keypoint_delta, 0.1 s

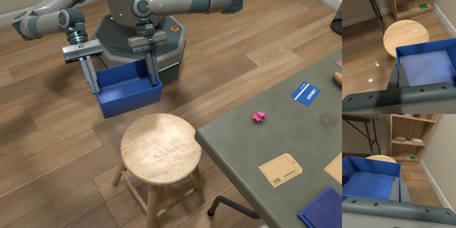R -218 717 639, 35 54 -76, -91 0 -42, 3. L -14 733 714, 21 87 -45, -91 0 -42, 3. Camera 1295, 5 79 61, 100 -6 0

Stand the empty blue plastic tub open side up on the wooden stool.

R547496469474497485481497493 L552495442486498497480499489
